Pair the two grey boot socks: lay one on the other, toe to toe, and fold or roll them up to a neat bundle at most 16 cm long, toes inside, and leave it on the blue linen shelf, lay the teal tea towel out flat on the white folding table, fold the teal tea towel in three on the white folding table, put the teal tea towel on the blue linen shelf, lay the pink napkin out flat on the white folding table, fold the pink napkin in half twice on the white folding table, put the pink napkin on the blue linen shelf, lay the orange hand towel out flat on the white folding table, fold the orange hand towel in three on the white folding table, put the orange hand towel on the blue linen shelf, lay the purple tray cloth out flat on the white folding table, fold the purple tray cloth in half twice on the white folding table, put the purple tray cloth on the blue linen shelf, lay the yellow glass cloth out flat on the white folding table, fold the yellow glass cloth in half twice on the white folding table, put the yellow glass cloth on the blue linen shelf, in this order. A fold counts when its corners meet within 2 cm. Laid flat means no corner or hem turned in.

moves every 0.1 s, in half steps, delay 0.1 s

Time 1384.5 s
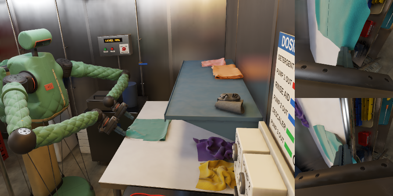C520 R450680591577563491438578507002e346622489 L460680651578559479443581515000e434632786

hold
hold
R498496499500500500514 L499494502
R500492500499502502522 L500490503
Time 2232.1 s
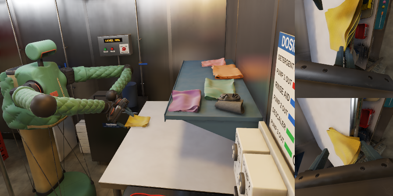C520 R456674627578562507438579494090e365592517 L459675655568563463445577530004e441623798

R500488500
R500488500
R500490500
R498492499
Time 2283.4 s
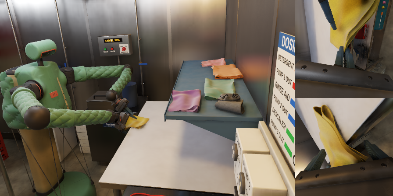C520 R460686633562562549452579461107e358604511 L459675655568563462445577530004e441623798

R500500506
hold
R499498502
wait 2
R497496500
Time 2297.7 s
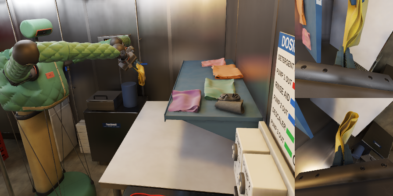C520 R475586637539569560430565472005e358529520 L479583664568571482432571518004e440557800

R496460499e513474503 L496458502e504468493
R497458500e513474503 L497458500e504468493
R497458500e513474503 L497458500e504466493
R496458499e513476503 L497458500e505468491
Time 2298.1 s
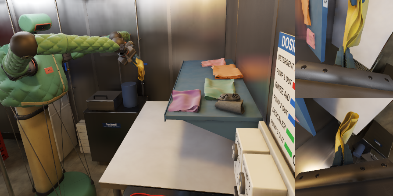C520 R475577637540569561430565472005e358520520 L479574664568571482432571518004e440548800

R496456499e513474503 L497456500e504468493
R496458499e513474503 L496458499e505468491
R497460500e515474505 L497460500e504468493
R497460500e515476505 L497460500e504470493
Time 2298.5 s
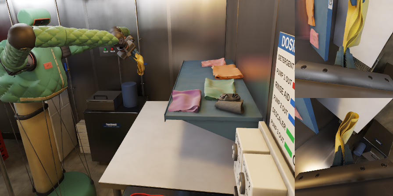C520 R475568637539569560430565472005e358512520 L479566664568571482432571518004e440539800

R497460500e513478503 L497460500e504470493
R497464497e513480503 L496464499e505472491
R497464497e513480503 L496464499e505472491
R496462499e513478503 L497462500e505472494
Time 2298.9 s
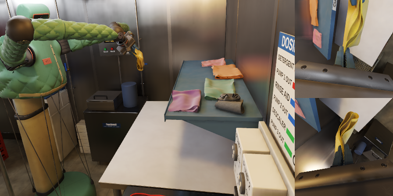C520 R475561637539569560430565472005e358504520 L479558664568571482432571518004e440532800

R496468499e516480503 L496468502e505474494
R497476500e516486503 L496476502e505478494
R497486500 L497486500
hold
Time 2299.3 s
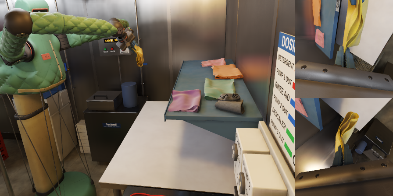C520 R475555637540569561430565472005e358497520 L479552664568571482432571518004e440524800

hold
hold
hold
hold
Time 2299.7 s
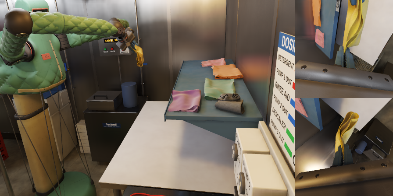C520 R475555637539569560430565472005e359497520 L479553664568571482432571518004e440524800

hold
B501500500
B505500500
B510500500
B515500500
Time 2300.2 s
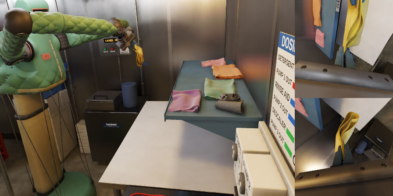C520 R475555637540569560430565472005e359497520 L479552664568571482432571518004e440524799

B519500500
B522500500
B524500500
B525500500
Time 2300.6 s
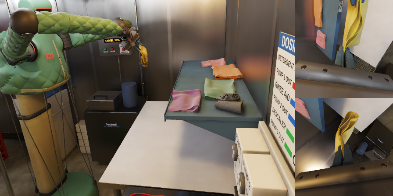C520 R484555634539569560429565472005e367497518 L488553662568571482431571518004e448524797

B525500500
B523500500
B522500500
B518500500
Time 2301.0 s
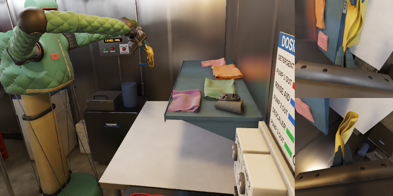C520 R493555631539569560430565472005e377496515 L498553659568571482432571518004e458524794

B514500500
B509500500
hold
hold
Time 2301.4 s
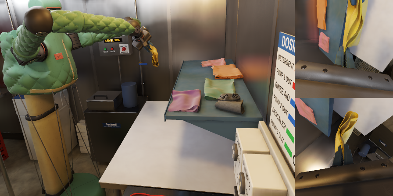C520 R500555629539569561429565472005e382496513 L504553657568571482431571518004e464524792

hold
R496498499
L501500498
hold
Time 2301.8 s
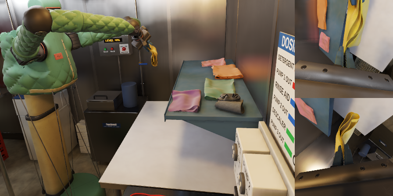C520 R498555630540569560430565472005e383496513 L503552657568571482432571518004e464524792

L501500498
hold
R494494500
hold
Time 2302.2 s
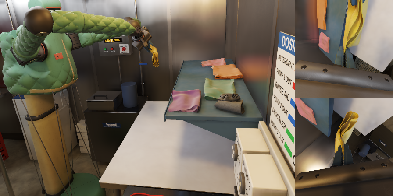C520 R500556629539569561429565472005e383497513 L504553657568571482431571518004e464524792

hold
hold
hold
hold
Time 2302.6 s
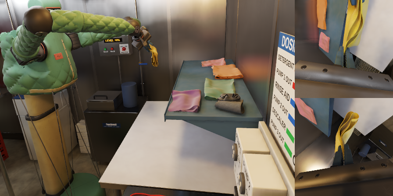C520 R499555630540569560430565472005e383496513 L503552657568571482432571518004e464524792

R503498497 L503498497
R508496497 L508496497
R516494493 L518494494
R528494489 L526494491
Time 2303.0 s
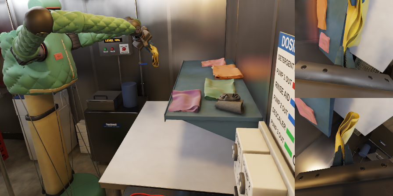C520 R500555629539569560429565472005e384497513 L505553656568571482432571518004e464524792

R537496487 L536494489
R547494485 L544494488
R553494484e540530521 L550494485
R555494481 L555494481e514504468
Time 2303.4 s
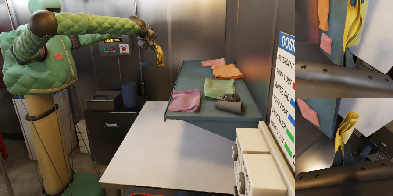C520 R509555627539569561429565471005e388501515 L513552654568571482431570518004e466525789

R557494483 L558494481
R560494482 L558492481
R561494481e549534532 L558494481
R561494481 L558494481
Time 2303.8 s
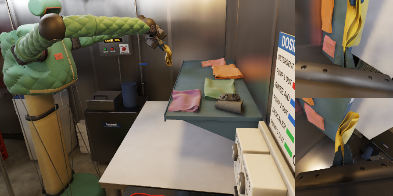C520 R523554623539569560429565471005e395505519 L527552650568571482431570518004e468525784

R561492481 L558494481
R557496483e550534537 L554494483e515504460
R552496482 L550494482
R550498482 L548492483
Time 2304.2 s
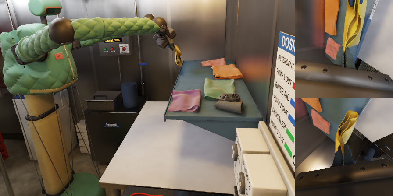C520 R536554619539569561429565471005e402509524 L540552646568571482431570518004e470525778

R551498478501502498500 L551492483
R556496477e549534547 L557492483
R558502476 L562496482
R557502480 L561500481e515508445
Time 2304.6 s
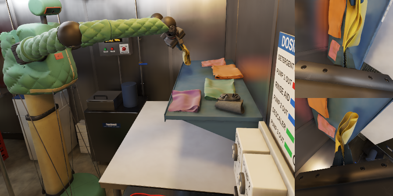C520 R549554615539569561430565472005e409513530 L552551642568571482431570518004e472525772

R557500480 L560500482
R554498483 L555500481
R552496482 L550502482
R548500481 L547504482
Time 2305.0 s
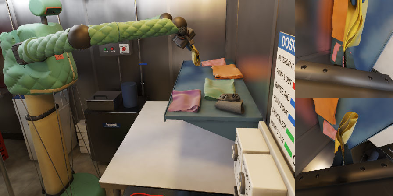C520 R562555611539569561430565472005e416518539 L566552638568571482431570518004e475526763

R538502483 L541504485
R530506486 L533506486
R528516489 L526514491e508514457
R525526492 L522524493
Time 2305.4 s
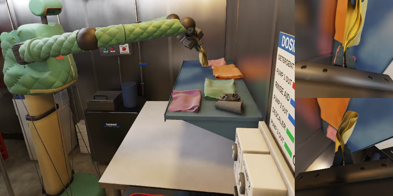C520 R572556607540569561430565472005e423522547 L576554635568571482431570518004e476528756

R516528493 L515526492
R510524495 L511526493
R502512494 L505514494
hold
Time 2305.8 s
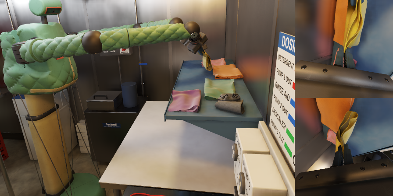C520 R577563606540569561430565472005e426526552 L581560633568571482431571518004e477530753

hold
hold
hold
hold
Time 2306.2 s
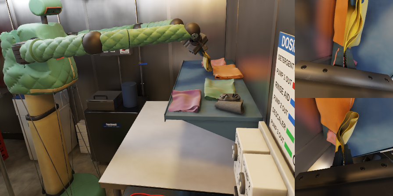C520 R577563606540569561430565472005e426526552 L581560633568571482432571518004e477530753

hold
hold
hold
hold
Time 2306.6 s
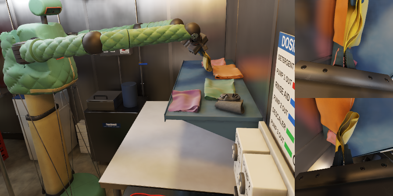C520 R577563606540569561430565472005e427527553 L581561633568571482432571518004e477530753

hold
hold
hold
hold
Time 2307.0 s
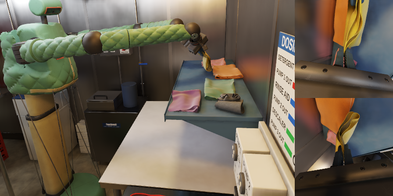C520 R577563606540569561430565472005e427526553 L581561633568571482432571518004e477530753

hold
R496502499 L496502499
R494508500 L494508498
R492516501 L493514499
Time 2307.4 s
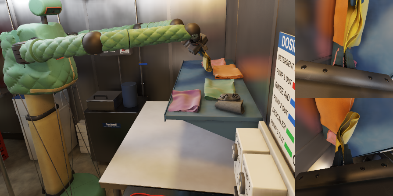C520 R577564606540569561430565472005e427527553 L581561633568571482432571518004e477530753

R489522501 L493520499
R489526501 L493522499
R489524501 L491520498
R487518502e520522532 L489516501
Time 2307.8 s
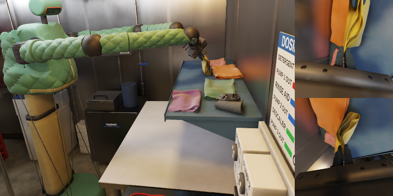C520 R576570607540569561430565472005e426529551 L580566633568571482432571518004e477533753

R486514504 L487516502
R483510504 L486512504
R483512504498500499500 L483510504e503512484
R482512503 L482512503
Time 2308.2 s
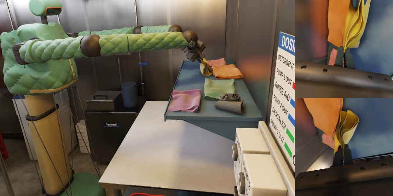C520 R574574608540569561430566472005e425530549 L579570634568571482432571518004e477535755

R483510501 L482510500
R482512500500500497500 L482514503
R480512502 L482514503
R479510503497500497500 L480514504498502499500
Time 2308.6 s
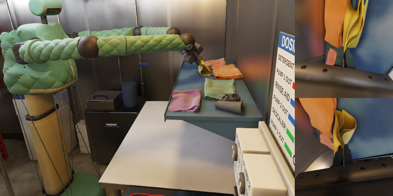C520 R571577608541568560431566472005e423530545 L575574635568571482432571518004e477536757

R478510505 L479512506
R480510504497498497500 L478512505
R483510504 L479512503500498497500
R483510501497500497500 L480514502
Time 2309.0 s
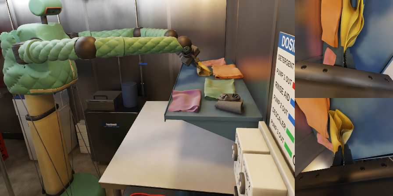C520 R567580609542569559432567470005e420531541 L571577636569570481432572518004e476538761

R482510500498500496500 L480516502
R480510502498500496500 L480514502
R479512503497500495500 L479514503
R482508503497500495500 L479512503498500499500
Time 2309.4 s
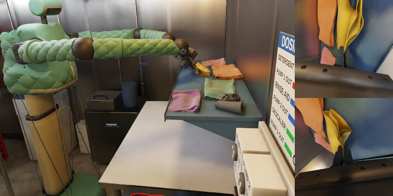C520 R564584610544569558434568469005e418531538 L568581636570569481433572517004e476540763

R482508503497500497500 L479510503e502512491
R483508504497500497500 L480510504500500497500
R486506504497500497500 L485510505
R486506501498500496500 L485514503
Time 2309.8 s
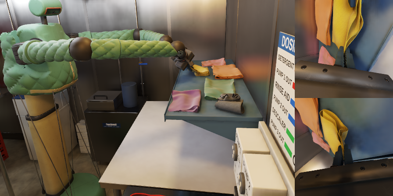C520 R561586611546569557436570467005e416531535 L564584638571568481434573517004e475541765

R484506500 L485512503
R484506500497500497500 L485510503500500497500
R489502501 L487506502
R489502504497500497500 L487506502
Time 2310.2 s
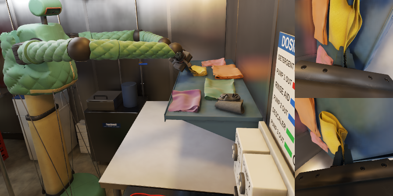C520 R559588611547569555438570466005e414531533 L562587638572567481435574517004e475543767

R490502502 L490504502
R492502501497500497500 L492504501498500499500
R493502499 L492502501500500497500
R493500499497500497500 L492502501
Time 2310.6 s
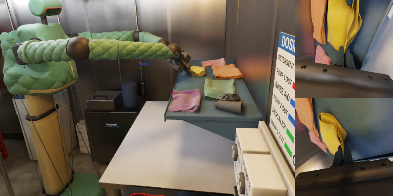C520 R557589612548569554439571464005e413530532 L560589639572566480436575517004e474544768

R492500501
R493500499498500499500 L493500499
hold
R496498499
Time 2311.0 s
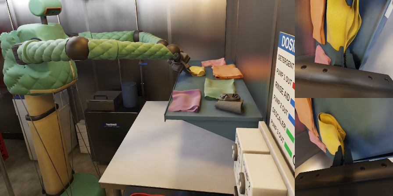C520 R557590612549569554440571464005e413530531 L559589639572566480436575517004e474545769

hold
L497498500498500499500
hold
hold
hold
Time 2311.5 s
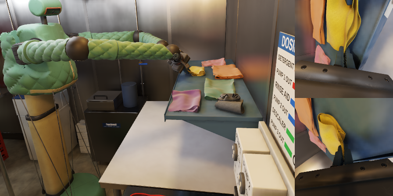C520 R557590612549568554440571464005e413530531 L559590639573566480437576517004e474545769

hold
R494500498
R494502498
R494502498
R494502498500500500515
R496500499499500502503
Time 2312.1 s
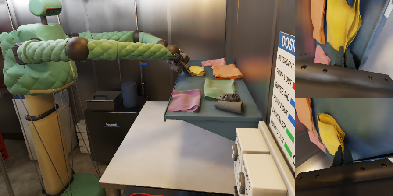C520 R556591612549568554440572464005e412530531 L559590639573565480437576517004e474545769

R498496499499500502514
R503490503e522512527
R506488505500500500518
R505486507
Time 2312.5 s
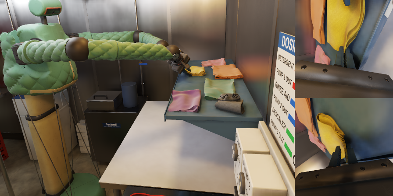C520 R557591611549569554440571464019e413530532 L560590639573566480437576517004e474546769

R502490504
R497492500
R493494496
R491494492
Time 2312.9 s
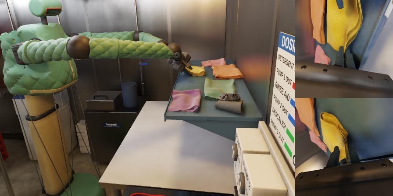C520 R558589612549569554440571464026e414529533 L560590639573566480437576517004e474546769

R491494492498500499504
R488494492
R487494491500500500500
R486496488
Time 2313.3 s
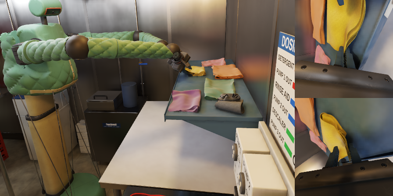C520 R557589611549569554441571463030e412528531 L559590639573566480437576517004e474546769

R489496488
R488496490
R487496491
R488496492500500500503
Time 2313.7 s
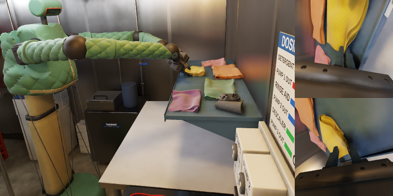C520 R555589609549569554440571463030e411528529 L559590639573566480437576517004e474546769

R488494492
R488494492
R489496491500500500497
R488496492
